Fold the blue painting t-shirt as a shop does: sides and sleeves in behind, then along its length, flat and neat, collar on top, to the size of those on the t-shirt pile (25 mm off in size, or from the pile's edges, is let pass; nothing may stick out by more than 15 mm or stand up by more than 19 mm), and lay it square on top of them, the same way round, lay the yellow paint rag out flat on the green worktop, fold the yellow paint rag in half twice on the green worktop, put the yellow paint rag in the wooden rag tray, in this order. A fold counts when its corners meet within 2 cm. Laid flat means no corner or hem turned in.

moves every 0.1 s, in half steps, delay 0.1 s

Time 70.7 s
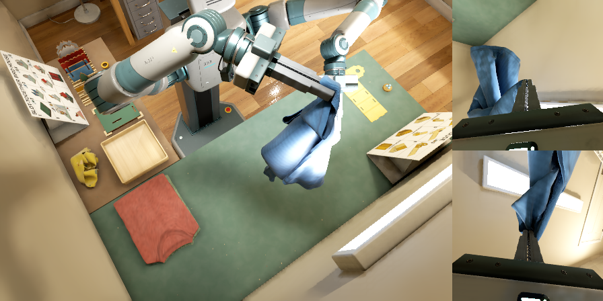C569 R552623325589510456544500590003e426671356 L591723351502535406600500502003e636709485

hold
hold
hold
hold
hold
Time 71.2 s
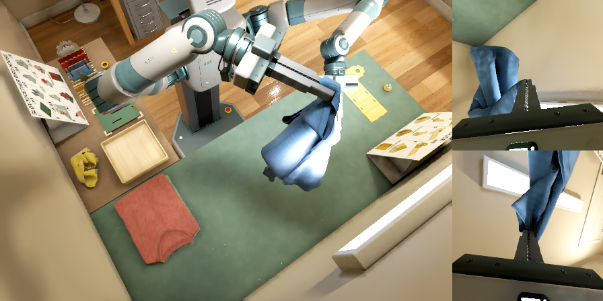C569 R552623325589510456544500590003e426671356 L591723351502535406600500503003e636709485

hold
hold
hold
hold
hold
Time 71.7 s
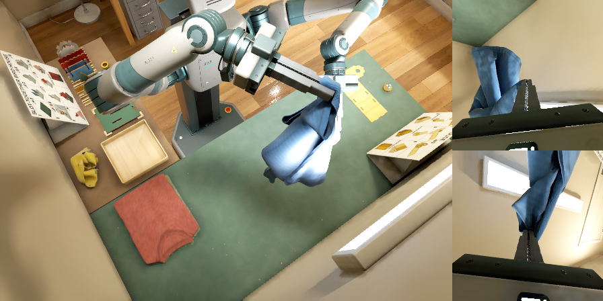C569 R552623325589510456544500590003e426671356 L591723351502535406600500503003e636709485

hold
hold
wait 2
L499498501500500500522
hold
hold
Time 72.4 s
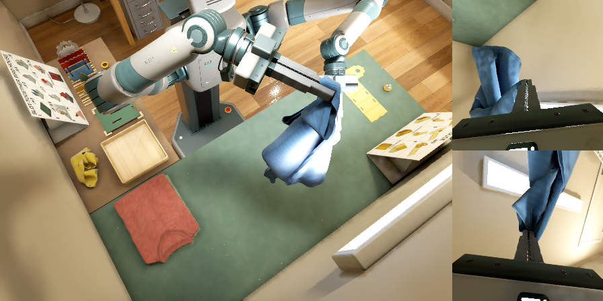C569 R552623325589510456544500590003e426671356 L591723351502535406600500503025e636709485

hold
L497498506499500499525
L498500510
L503502521500500500505e501504518
L509504536
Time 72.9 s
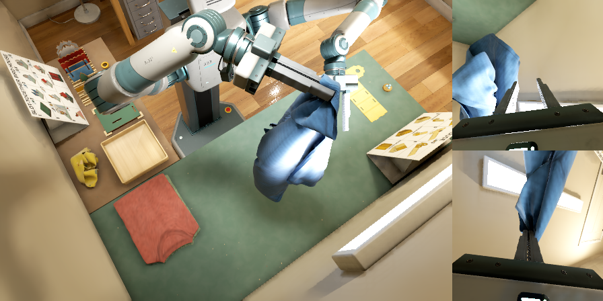C569 R552623325589510456544500590003e426671356 L591724352502535406600500503056e636710486

L514506553500500500505
L518510566
L520512574500500500505
L520514577e507532578
L517514577500500500505
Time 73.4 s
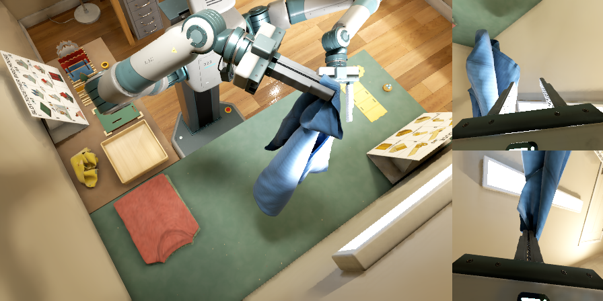C569 R552623325589510456544500590003e427671356 L595726364502535406600500503065e638716501

L516518573
L512520568500504500500
L506524560493514501500
L498526551489524502500
L494530544484530504500
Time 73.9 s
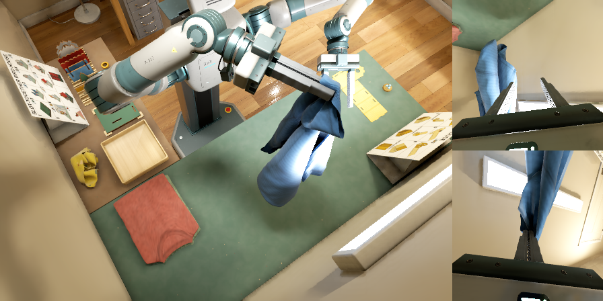C569 R552623325589510456544500590003e426671356 L599731380496531405600501496071e638727518

L490530542484532504500
L490532539484532504500
L492532538484532504500
L493528534484530504500
L493524531486526502500
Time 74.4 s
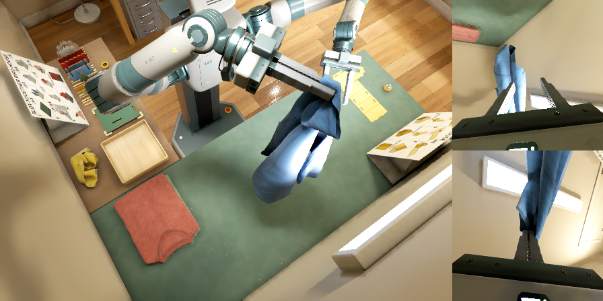C569 R552623325589510456544500590003e427671356 L597738387475521406597502475071e636741532

L493522528486524502500
L493522528487522501500
L493522528487522501500
L495514521490516501500
hold
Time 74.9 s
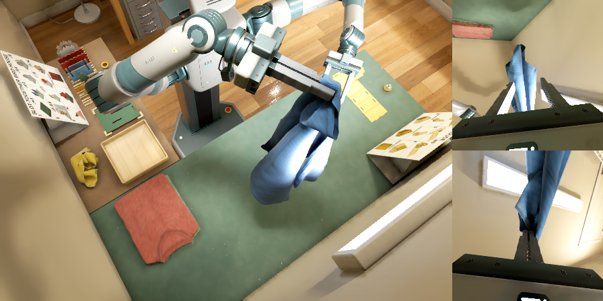C569 R552623325589510456544500590003e427671356 L597744394458511410591500458071e634748538

L493498504497504500500
hold
L494498500
hold
hold
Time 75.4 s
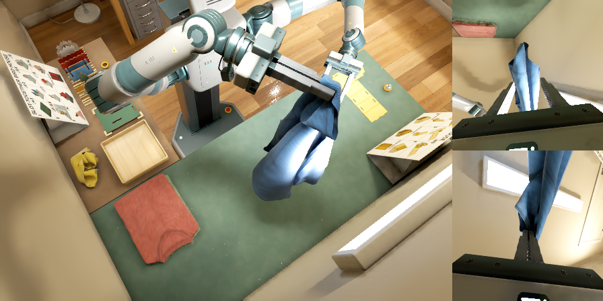C569 R552623325589510456544500590003e427671356 L597744394457510410590500456071e634749538

hold
hold
hold
hold
hold
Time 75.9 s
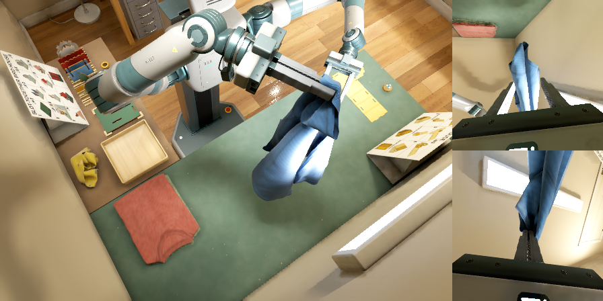C569 R552623325589510456544500590003e427671356 L597744394457510411590500456071e634749538

hold
hold
hold
hold
hold
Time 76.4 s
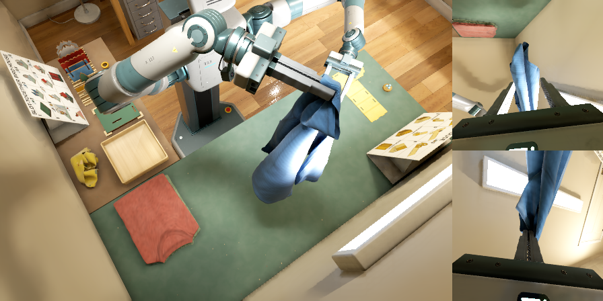C569 R552623325589510456544500590003e427671356 L597744394457510411590500456071e634749538

hold
hold
hold
hold
hold
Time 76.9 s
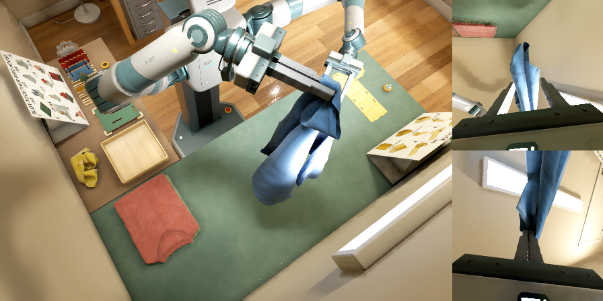C569 R552623325589510456544500590003e427671356 L597744394457510411590500456071e634749538

hold
hold
hold
hold
hold
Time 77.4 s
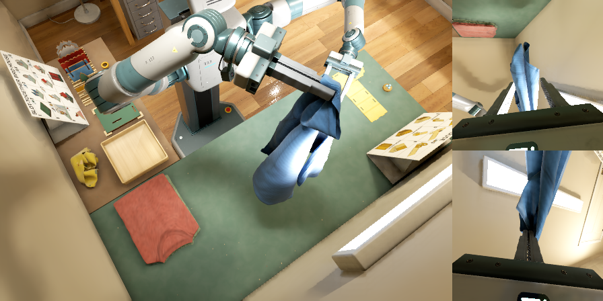C569 R552623325589510456544500590003e427671356 L597744394457510411590500456071e634749538

hold
hold
hold
hold
hold
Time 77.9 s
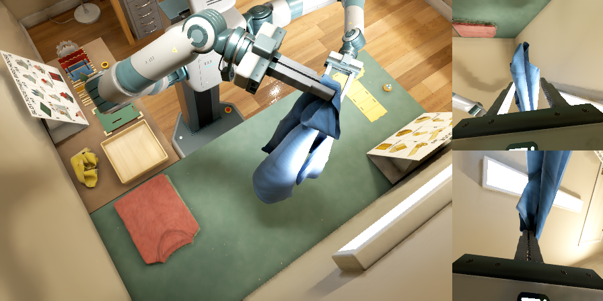C569 R552623325589510456544500590003e427671356 L597744394457510411590500456071e634749538

hold
hold
hold
hold
hold
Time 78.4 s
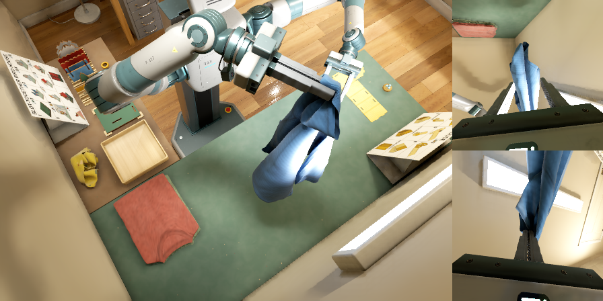C569 R552623325589510456544500590003e427671356 L597744394457510411590500456071e634749538

hold
hold
hold
hold
hold
hold
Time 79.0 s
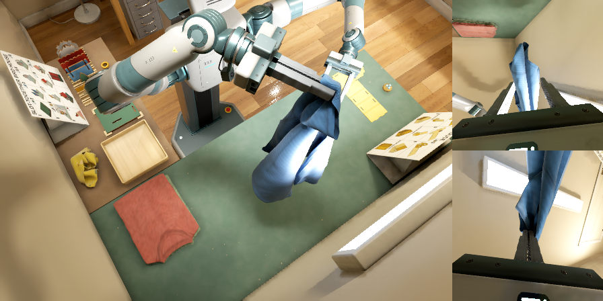C569 R552623325589510456544500590003e427671356 L597744394457510411590500456071e634749538

hold
hold
hold
hold
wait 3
L486498491507496499503
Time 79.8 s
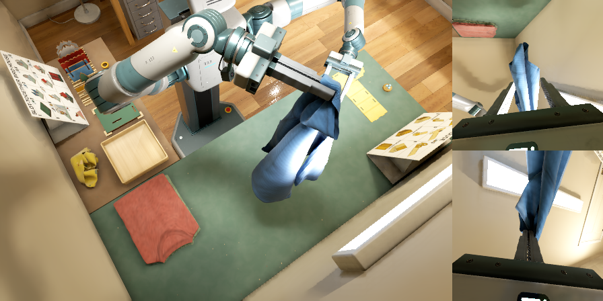C569 R552623325589510456544500590003e427671356 L597744394457510411590500456071e634749538

L477496481514492498500
L467494473519488496493
L464492468520484495500
L464490468521482494500
L463490466521482494500
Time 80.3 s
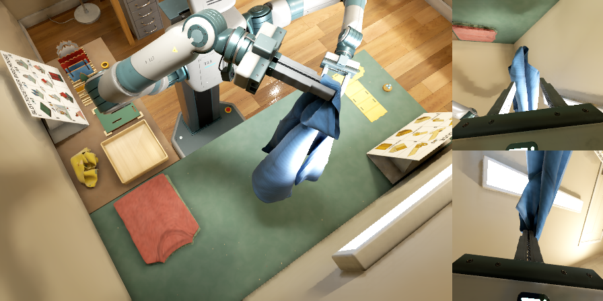C569 R552623325589510456545500590003e426671356 L592744389463521409593502463067e637742531

L462490465524478494500
L458492460527476494497
L456490456529474493507
L455488455529476493500
L455490455529476493500
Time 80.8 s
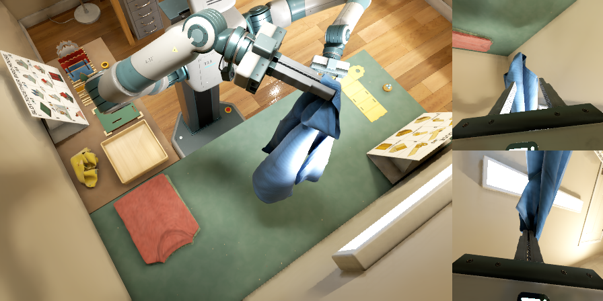C569 R552623325589510456545500590003e427671356 L584742381479540411598503479064e639724512

L453490459529476493497
L450494461530476491507
L449496466526474492505
L445498467512472495500
L440500471497470497490e450422396
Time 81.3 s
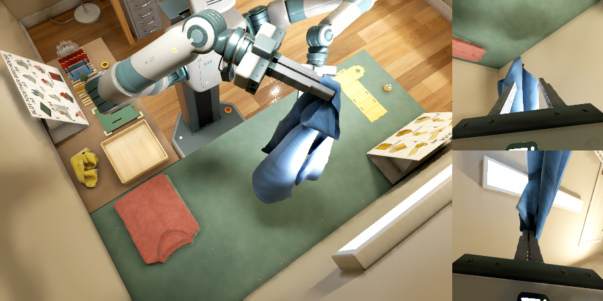C569 R552623325589510456545500590003e426671356 L574741372497559419600500497059e632702487

L437502474487468495500
L437502477485468495500
L434504476483468497500
L433504475485468498500e408438369
L434506474485468498500
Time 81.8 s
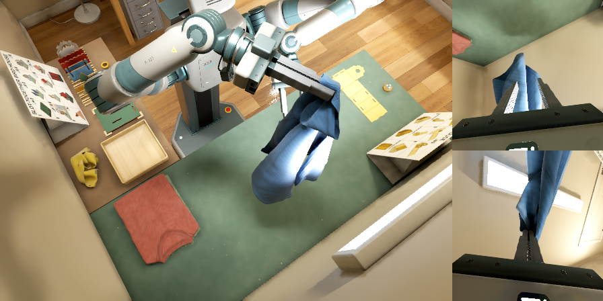C569 R552623325589510456545500590003e426671356 L561742366518551416598498521054e617687462

L437508477485468495497
L437508479485468495507e371456374
L441506484486470497500
L461504490490480498500
hold
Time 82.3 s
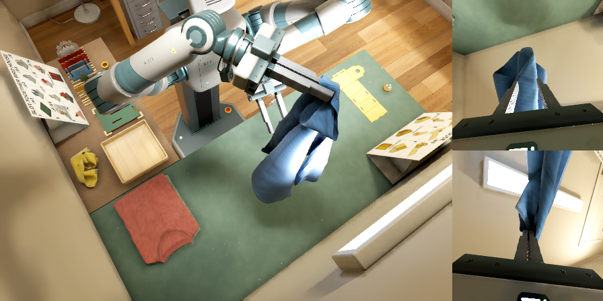C569 R551623325589510456544500590003e426671356 L548744361539542418590500543051e592677437

hold
R507496507
hold
L498498504
hold
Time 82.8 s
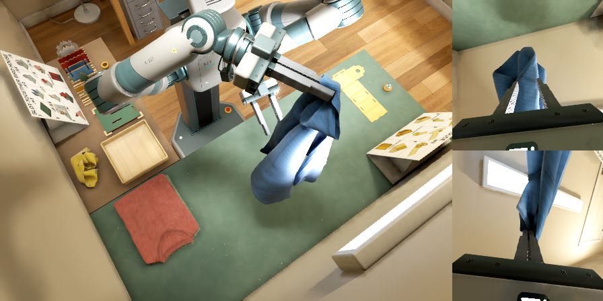C569 R552623325589510456544500590003e427671356 L547744360541541418589500545051e591677436

hold
hold
hold
hold
hold
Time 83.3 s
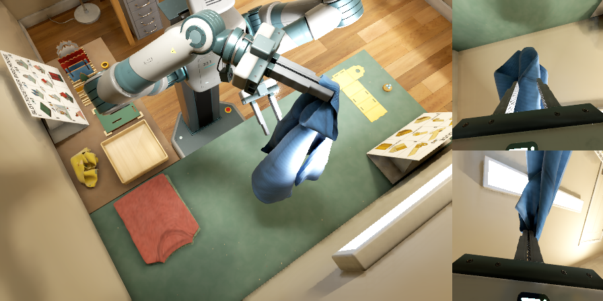C569 R551623325589510456544500590003e427671356 L546744360541541418589500545051e591677436

hold
hold
hold
hold
hold
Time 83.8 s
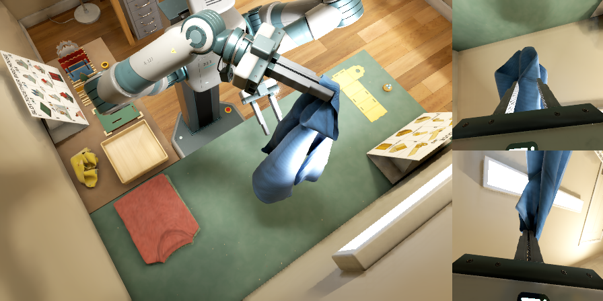C569 R551623325589510456544500590003e427671356 L546744360541541418589500545051e591677436

hold
hold
hold
hold
hold
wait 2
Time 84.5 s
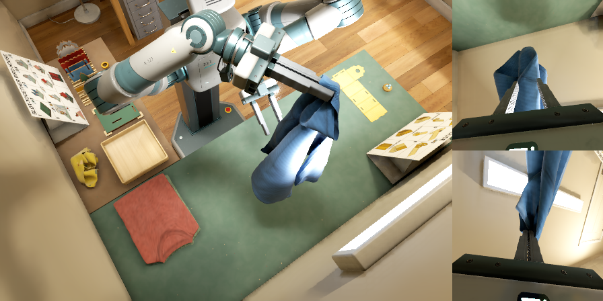C569 R551623325589510456544500590003e427671356 L546744360541541418589500545051e591677436

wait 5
L505504490
L508512476
L511518465
L513518464e508524479
L513516464
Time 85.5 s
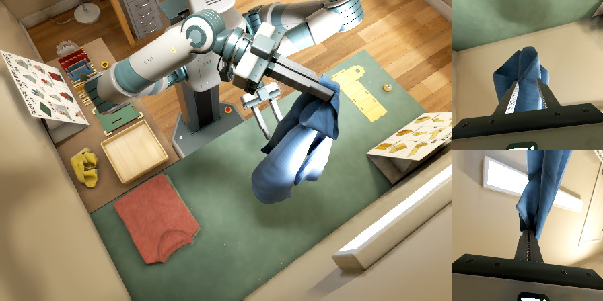C569 R551623325589510456545500590003e427671356 L548747355541541418589500545051e592681433

L511514465
L511516465
L512516466
L509512478
L506504489
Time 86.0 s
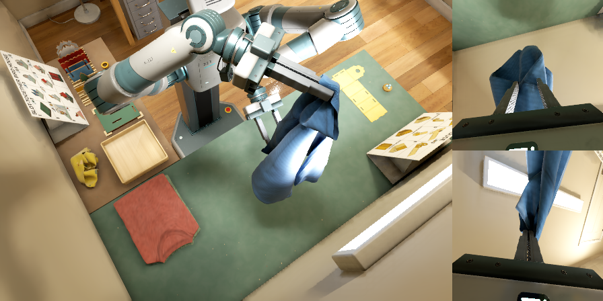C569 R551623325589510456544500590003e427671356 L550750347541541419589500545051e594685429

hold
L500498503500500500490
L500498506500500500490
L498498504500500500497
Le497498500
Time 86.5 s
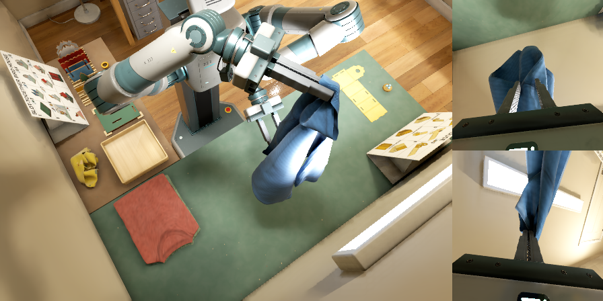C569 R551623325589510456544500590003e427671356 L551751347541541418589500545037e594686429

L500498503500500500490
L500498503500500500490
L501498504500500500497
hold
hold
L500498503
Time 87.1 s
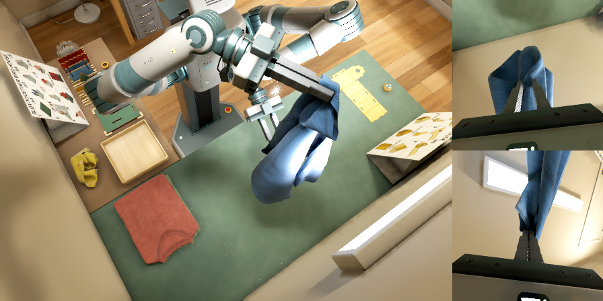C569 R551623325589510456544500590003e427671356 L551751346541541419589500545027e594685429

hold
hold
L498498504500500500490
L498498504500500500490
L500498503499500499497
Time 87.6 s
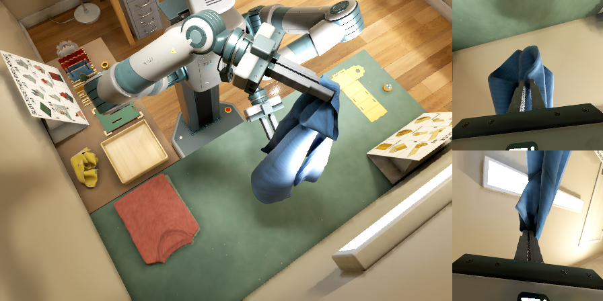C569 R551623325589510456544500590003e427671356 L551751346541541419589500545014e593685429

hold
hold
hold
L501498504499500501494
L500498506499500501494
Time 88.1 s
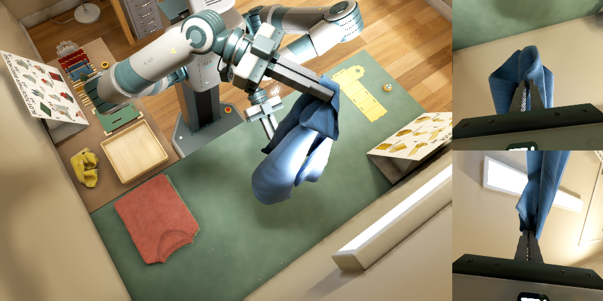C569 R551623325589510456544500590003e427671356 L551751346541541418589499545003e593685429

hold
hold
L500498503
hold
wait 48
R486504497500498503500e492504497 L525474515
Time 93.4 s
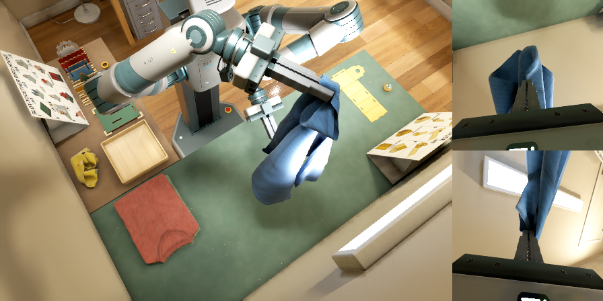C569 R551623325589510456544500590003e427671356 L551751346541540418589500545003e594685429

R472510488 L550450527500502500500
R462514480501498504500 L572430537499502499500e570482602
R464516482501498504500 L579424541
R462518480503498506500 L581424542497502500500
R460518477503498506500 L581424542497502500500e567498616
